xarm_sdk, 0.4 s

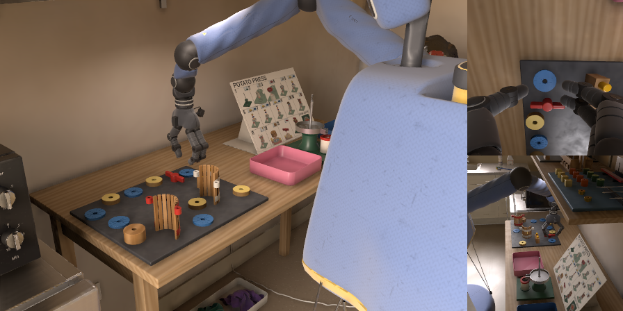R 785 37 76, 0 0 -100, -100 -7 0, 59, tips 0 -42 169, 15 39 169, -15 40 169. Base. Camera -376 844 645, 70 -61 -37, -66 -75 0
arm.set_servo_cartesian([784.9, 36.5, 76.2, -179.9, -0.1, -86.0])
arm.set_gripper_position(329)
arm.move_thumb(0.0, -42.0, 169.1)
arm.move_index(15.2, 39.1, 168.6)
arm.move_middle(-15.2, 39.8, 168.8)
base.move(0.0, 0.0, 0.0)

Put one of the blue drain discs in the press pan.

arm.set_servo_cartesian([785.1, 34.5, 47.7, -179.9, -0.1, -86.0])
arm.set_gripper_position(324)
arm.move_thumb(0.0, -41.2, 166.3)
arm.move_index(15.2, 39.8, 168.0)
arm.move_middle(-15.2, 39.4, 167.2)
base.move(0.1, 0.0, 0.0)
